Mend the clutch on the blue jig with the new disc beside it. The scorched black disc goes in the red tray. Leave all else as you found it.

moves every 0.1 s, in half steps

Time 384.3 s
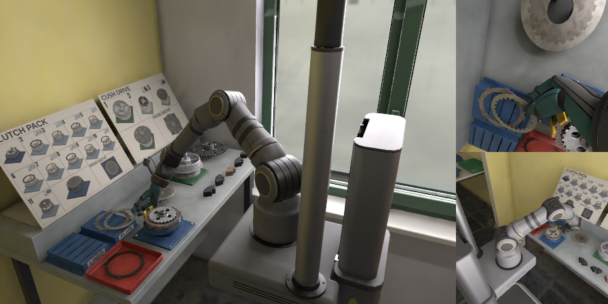C525 R421674508425528440522596518000t513534604i520544605m506544605e500581498

R510464508475498529500
R510466508475500529500i499497499
R506472506481500525500
R505482504488500517500
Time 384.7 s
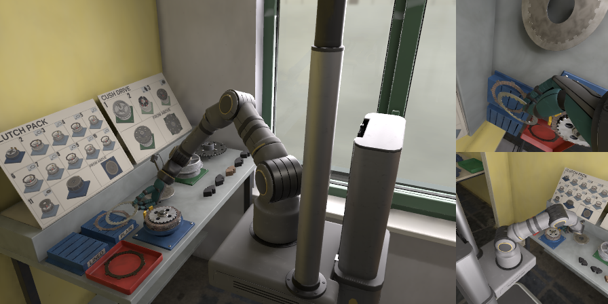C525 R423668509422509438507600505000t513533604i520544605m506544605e507584504

hold
hold
hold
hold
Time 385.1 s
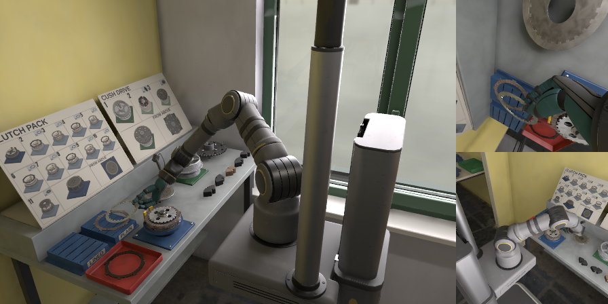C525 R423667509422506438504600504000t513533604i520544605m506544605e509585505

R511490500497500501500
R523480500497500503500
R544466501496500505500
R559458500496498505500
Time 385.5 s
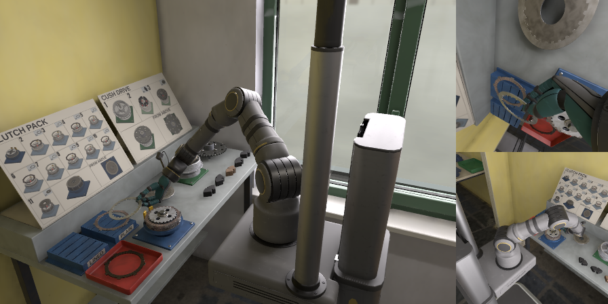C525 R427664509422503438503600502000t513533604i520544605m506544605e512582505

R573460496496498505500
R582466490
R588478484
R589488480500498500500t500509497
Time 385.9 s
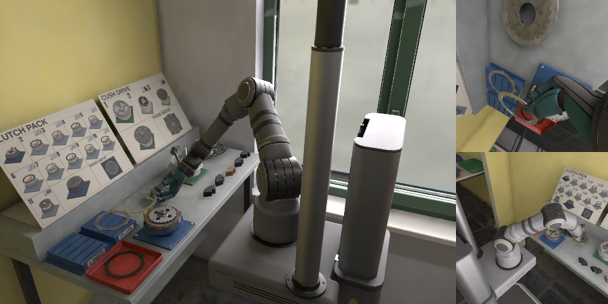C525 R441659507422501437501600501000t513533604i520544605m506544605e521575503

R585498481503498497500e549468481
R577504480508498496500
R565510484510498495500
R551514486512498496500
